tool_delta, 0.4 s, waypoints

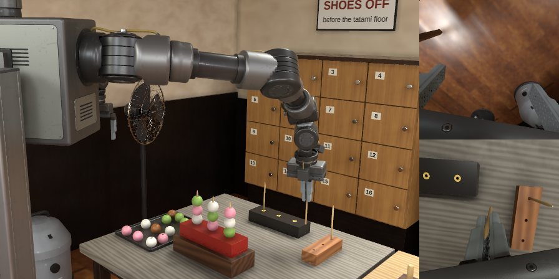R 307 500 1378, 10 98 16, 89 -2 -45, 4. L -410 381 1692, 0 100 0, -99 0 15, 110. Camera 658, 0 23 97, 100 -1 0

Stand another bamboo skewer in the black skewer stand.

R579393518501502500496 L500500499500500500500
